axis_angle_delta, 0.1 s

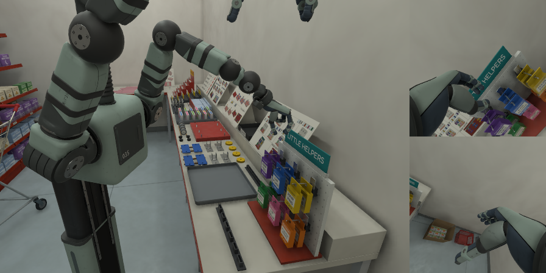R 524 -214 1555, 0 0 -100, 100 0 0, 81, tips 13 -10 103, 18 89 104, 3 89 105, -11 90 102. L 577 204 1231, 11 3 -99, -93 -36 -11, 21, tips 12 -23 104, 20 -56 105, 5 -57 105, -8 -34 55. Base. Camera 545 -596 1523, -26 89 -38, 96 28 0

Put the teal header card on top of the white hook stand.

right position: 0.1 0.1 -0.1
left position: -3.0 -1.1 0.2; rotation: -0.15 0.99 -0.03 0.4; gripper: 2.2; thumb: 0.0 0.1 0.0; index: 0.0 0.1 0.0; middle: 0.0 0.0 0.0; ring: 0.0 0.0 0.0
